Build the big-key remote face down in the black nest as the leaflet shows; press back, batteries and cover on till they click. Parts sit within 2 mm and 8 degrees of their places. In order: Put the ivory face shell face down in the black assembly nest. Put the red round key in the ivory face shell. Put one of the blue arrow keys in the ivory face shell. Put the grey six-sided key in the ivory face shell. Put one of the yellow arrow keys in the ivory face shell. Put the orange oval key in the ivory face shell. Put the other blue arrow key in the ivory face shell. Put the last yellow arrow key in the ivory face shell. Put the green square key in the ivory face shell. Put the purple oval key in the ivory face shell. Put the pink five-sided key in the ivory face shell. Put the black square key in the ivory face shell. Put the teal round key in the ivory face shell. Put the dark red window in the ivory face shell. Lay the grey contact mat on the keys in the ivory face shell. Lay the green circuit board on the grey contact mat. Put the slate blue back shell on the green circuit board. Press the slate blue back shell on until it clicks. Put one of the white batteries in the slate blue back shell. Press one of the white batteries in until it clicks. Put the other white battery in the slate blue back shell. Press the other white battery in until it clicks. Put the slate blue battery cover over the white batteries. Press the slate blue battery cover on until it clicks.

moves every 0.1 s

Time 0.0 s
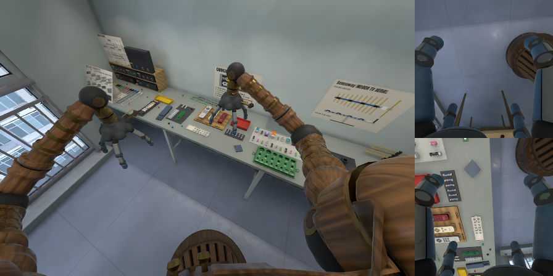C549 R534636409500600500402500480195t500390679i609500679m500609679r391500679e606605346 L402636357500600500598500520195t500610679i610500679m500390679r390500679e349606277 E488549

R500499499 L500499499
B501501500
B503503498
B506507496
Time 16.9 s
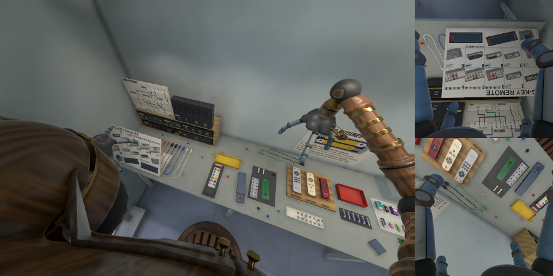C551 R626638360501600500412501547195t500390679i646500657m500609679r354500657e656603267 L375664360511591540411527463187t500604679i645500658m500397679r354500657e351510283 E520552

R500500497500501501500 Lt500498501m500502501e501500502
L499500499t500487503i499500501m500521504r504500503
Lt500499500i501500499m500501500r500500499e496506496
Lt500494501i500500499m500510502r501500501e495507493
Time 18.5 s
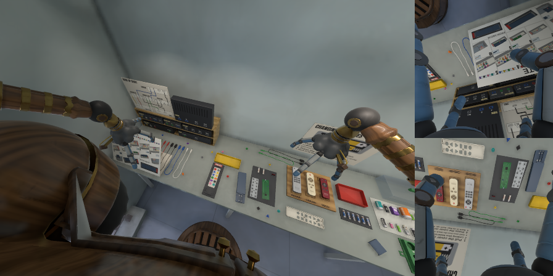C551 R634650335501600500447500585195t500390679i646500657m500609679r354500657e668595239 L407652366508598520401510489133t500579679i643500661m500427679r354500657e352512290 E520552

R508511474500513501500e503501475 L531499509497507502500t500492500m500505500e491534520
R508511474499514501500e500509475 L532500510498507502500t500492500m500505500e499524529
R508511474499514501500e499507475 L532500511498507502500t500493500m500505500e507514536
R509511474500514500500e501501474 L532500513497507502500t500491500m500509500e509515537
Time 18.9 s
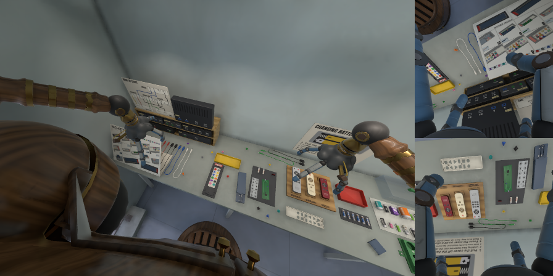C551 R637655324500600500466500594195t500390679i646500657m500609679r354500657e669597227 L421652371507599515400507500117t500570679i643500660m500433679r354500657e351523302 E520552

R509511474500514500500e500503474 L533501514497508502500t500488500m500505500e511516537
R508510474500514500500e497508474 L533501514498508502500t500488500m500505500e512519537
R508510475500514500500e495510475 L532501514498507502500t500495500m500505500
R508511474499514500500 L531503514497507502500t500494500m500510500
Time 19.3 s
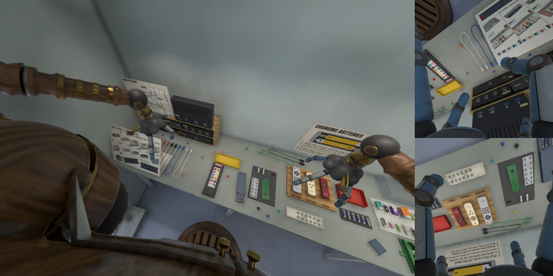C551 R641660313500600500488500599195t500390679i646500657m500609679r354500657e668600214 L435653377505599510401504511099t500559679i643500660m500440679r354500657e356529317 E520552

R508511474499514500500 L532504516497507502500t500494500m500506500
R508511475500514500500 L533504517497507501500m500508500
R507511475500513500500 L533504517498508501500t500494500m500506500
R507511474500514500500 L532504518498508502500t500494500m500506500e530509537
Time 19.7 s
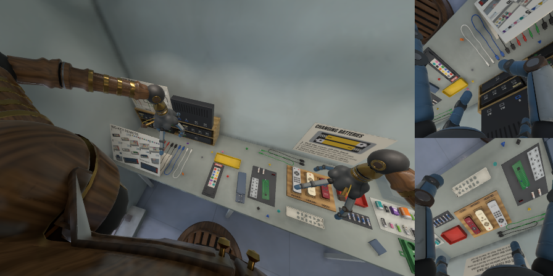C551 R644665302500600500509500600195t500390679i646500657m500609679r354500657e664605201 L450655385503600505403502522083t500551679i643500660m500449679r354500657e366534333 E520552

R507510474500514500500e492504475 L532505519498507502500t500494500m500506500e532509537
R508510475499513500500e495496477 L531506519498507502500t500494497m500506498e531512534
R507509478499512500500e495498480 L528507517498506502500t500494494m500506496e529513529
R505508482500510500500e494504484 L523507515498505501500m500505495e525512524
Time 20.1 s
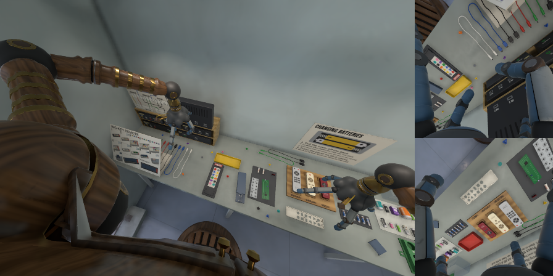C551 R647670292500600500529500596195t500390679i646500657m500609679r354500657e660606190 L463658393501600500405500532067t500543675i643500660m500456677r354500657e379538348 E520552

R503505486500507500500 L516504511499504501500t500497496m500504496
R501503490500505500500 L510502507t500495499i502500498m500508497r502500501
Lt500486494i499500501m500520491r503500503
Lt500481490i495500504m500527486r506499504
